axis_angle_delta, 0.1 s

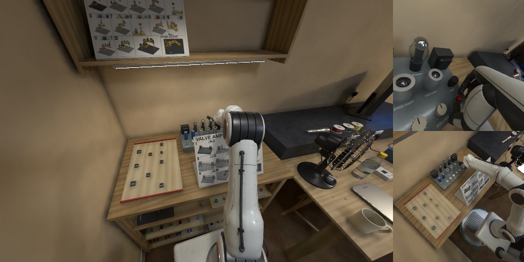R 717 -299 876, 0 0 -100, 51 -86 0, 13, tips 26 42 154, 25 91 157, 9 63 99, -14 58 88, -30 58 80. Base. Camera 26 132 1545, 77 -21 -61, -27 -96 0

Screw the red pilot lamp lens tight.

position: 0.0 0.0 0.0; gripper: 1.4; thumb: -1.3 0.1 0.1; index: 1.1 -0.2 0.0; middle: 0.0 0.0 0.0; ring: 0.0 0.0 0.0; little: 0.0 0.0 0.0
base: 0.0 0.0 0.0
